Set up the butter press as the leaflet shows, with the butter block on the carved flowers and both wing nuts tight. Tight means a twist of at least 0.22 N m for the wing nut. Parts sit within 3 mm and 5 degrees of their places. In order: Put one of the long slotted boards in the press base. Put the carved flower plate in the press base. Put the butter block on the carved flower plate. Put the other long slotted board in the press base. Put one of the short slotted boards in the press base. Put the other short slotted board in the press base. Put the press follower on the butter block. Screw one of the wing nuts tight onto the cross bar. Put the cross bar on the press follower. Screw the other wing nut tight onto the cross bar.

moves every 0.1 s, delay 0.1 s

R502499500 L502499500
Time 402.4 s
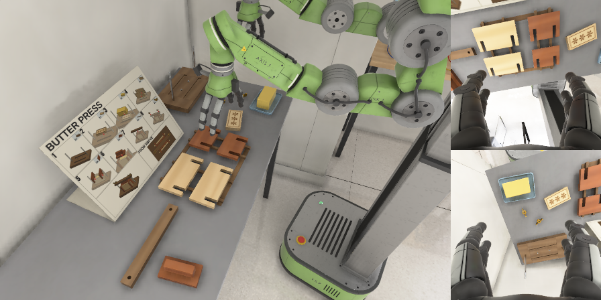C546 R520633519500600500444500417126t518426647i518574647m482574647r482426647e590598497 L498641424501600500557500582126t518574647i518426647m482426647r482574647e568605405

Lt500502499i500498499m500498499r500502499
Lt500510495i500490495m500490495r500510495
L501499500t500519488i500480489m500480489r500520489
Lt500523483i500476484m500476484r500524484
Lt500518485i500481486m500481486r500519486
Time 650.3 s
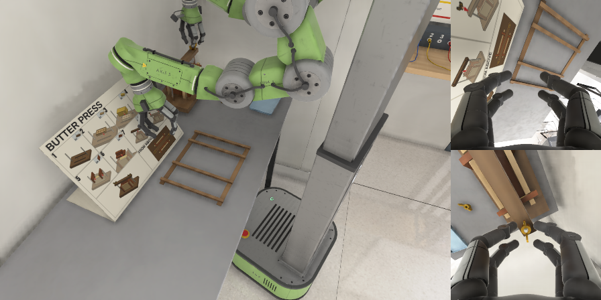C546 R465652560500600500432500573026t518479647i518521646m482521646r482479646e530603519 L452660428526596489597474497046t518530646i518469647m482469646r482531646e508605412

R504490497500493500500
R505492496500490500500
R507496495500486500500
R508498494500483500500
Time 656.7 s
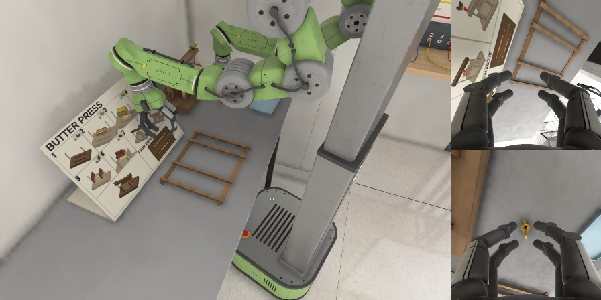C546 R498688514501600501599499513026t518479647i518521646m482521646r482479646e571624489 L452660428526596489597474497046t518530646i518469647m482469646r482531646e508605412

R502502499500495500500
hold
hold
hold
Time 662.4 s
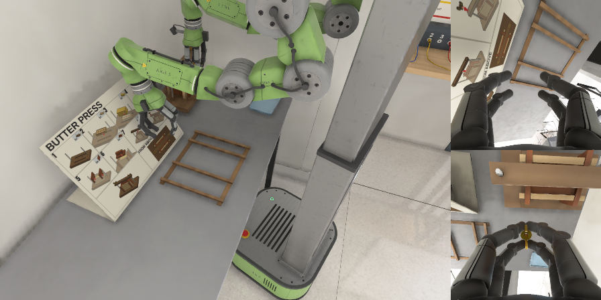C546 R470651510501600500523499597000t518494645i518507646m482507646r482494646e544601494 L451660428525596489597474497046t518530646i518469647m482469646r482531646e508605412

R477497498500482501500
R477497497500482501500
R477496497500483501500
R478498497500483501500
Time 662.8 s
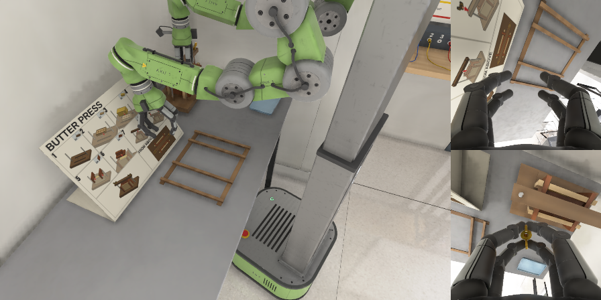C546 R460650509501600500496500600000t518494645i518507646m482507646r482494646e534596494 L451660428525596489597474497046t518530646i518469647m482469646r482531646e508605412

R480499497500484501500
R483500497500486501500
R486500498500489501500
R489501499499491501500
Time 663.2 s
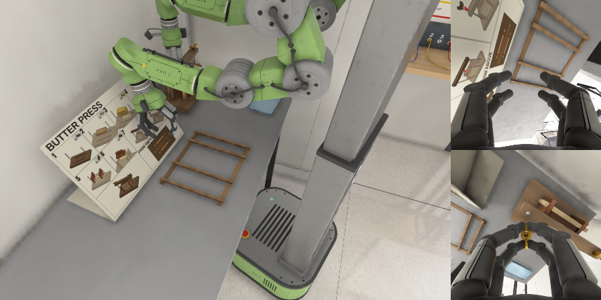C546 R451650508500600500476500597000t518494645i518507646m482507646r482494646e527592494 L451660428526596489597474497046t518530646i518469647m482469646r482531646e508605412

R491503499500493501500
R493504499500494501500
R495504499500495501500
R496503500500497501500
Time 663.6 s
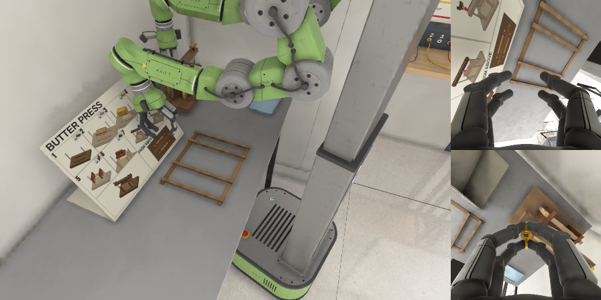C546 R447652508500600500467500594000t518494645i518507646m482507646r482494646e523590495 L451660428526596489597474497046t518530646i518469647m482469646r482531646e508605412

R497502500500498501500
R499501500500498500500
hold
hold
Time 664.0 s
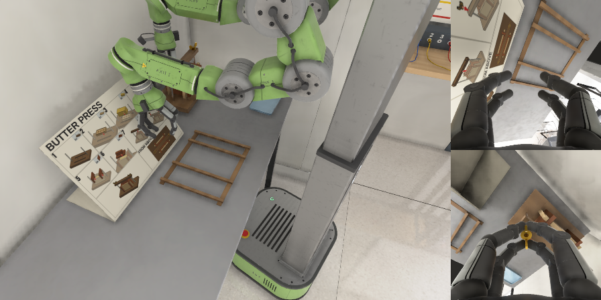C546 R446653508500600500464500593000t518494645i518507646m482507646r482494646e522590495 L451660428526596489597474497046t518530646i518469647m482469646r482531646e508605412

R502499500500500501500
hold
hold
R501499501
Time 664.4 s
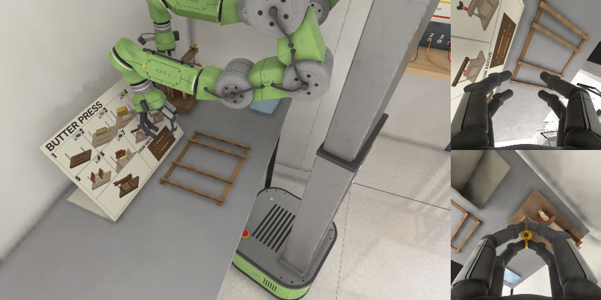C546 R446653508499600500464500593000t518494645i518507646m482507646r482494646e522590495 L451660428526596489597474497046t518530646i518469647m482469646r482531646e508605412

R500500501
R500500500
R500500500
R501501500
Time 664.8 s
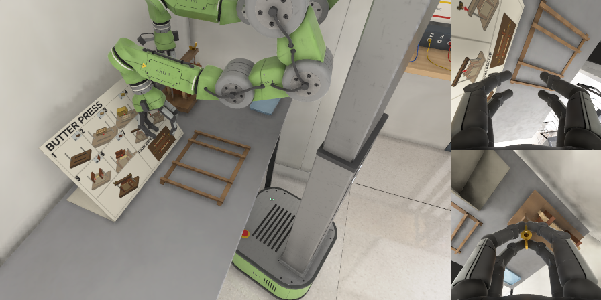C546 R445654508499600500464500593000t518494645i518507646m482507646r482494646e522590495 L451660428526596489597474497046t518530646i518469647m482469646r482531646e508605412

R502502500
R502502500
R502502500
R502502500
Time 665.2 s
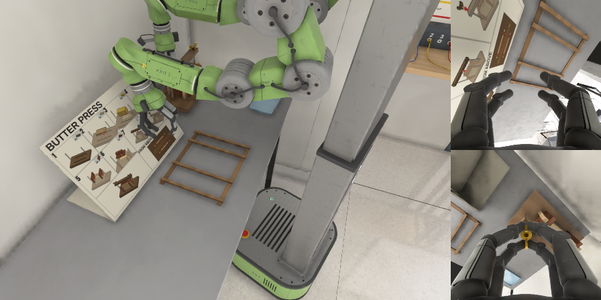C546 R445654508499600500464500593000t518494645i518507646m482507646r482494646e522590495 L451660428526596489597474497046t518530646i518469647m482469646r482531646e508605412

R502503499
hold
hold
R502501500
R502500500
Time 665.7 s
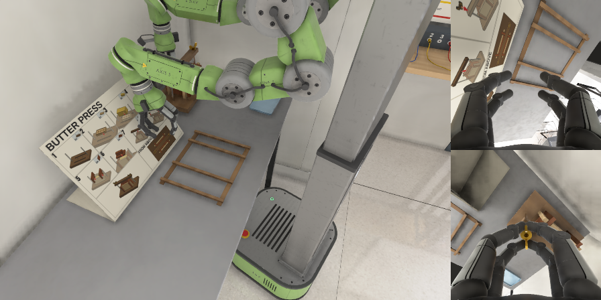C546 R445654508499600500464499593000t518494645i518507646m482507646r482494646e522590495 L452660428526596489597474497046t518530646i518469647m482469646r482531646e508605412

R503500500
R503500501
hold
R503501501
